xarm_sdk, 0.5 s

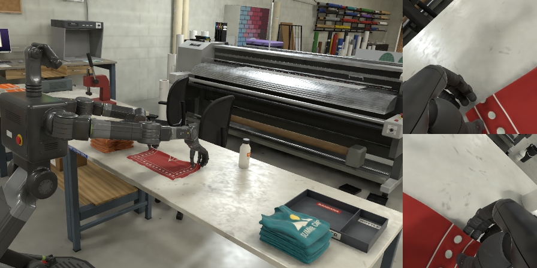R 682 -356 26, -8 0 -100, 100 -1 -8, 28, tips 15 25 124, 21 69 125, 4 68 125, -13 69 121, -28 71 109. L 688 -9 28, -8 0 -100, -100 2 8, 28, tips 15 -25 125, 21 -68 125, 4 -69 125, -12 -69 121, -28 -71 109. Base. Camera -671 -1490 778, 73 60 -31, 65 -76 6
right.set_servo_cartesian([681.6, -356.0, 26.2, -175.4, 0.1, 89.4])
right.set_gripper_position(251)
right.move_thumb(14.9, 25.1, 124.3)
right.move_index(21.3, 68.6, 125.5)
right.move_middle(4.1, 68.4, 125.5)
right.move_ring(-12.7, 68.8, 121.3)
right.move_little(-27.8, 70.7, 109.2)
left.set_servo_cartesian([688.1, -9.2, 27.9, 175.4, -0.1, -91.0])
left.set_gripper_position(251)
left.move_thumb(15.3, -25.2, 124.6)
left.move_index(20.9, -68.1, 125.4)
left.move_middle(4.5, -69.0, 125.4)
left.move_ring(-12.5, -68.7, 121.5)
left.move_little(-27.5, -70.5, 108.9)
base.move(0.0, 0.0, 0.0)

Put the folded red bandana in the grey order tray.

right.set_servo_cartesian([708.3, -356.5, 42.6, -181.2, -0.2, 90.4])
right.set_gripper_position(250)
right.move_thumb(14.9, 25.3, 124.3)
right.move_index(21.3, 68.5, 125.5)
right.move_middle(4.1, 68.8, 125.3)
right.move_ring(-12.3, 68.1, 122.1)
right.move_little(-27.8, 70.8, 109.2)
left.set_servo_cartesian([712.0, -11.0, 44.0, 184.7, -0.2, -91.5])
left.move_thumb(15.3, -25.3, 124.6)
left.move_index(20.8, -68.2, 125.4)
left.move_middle(4.1, -69.5, 125.3)
left.move_ring(-12.5, -69.4, 121.4)
left.move_little(-27.7, -70.3, 109.2)
base.move(0.2, 0.0, 0.0)
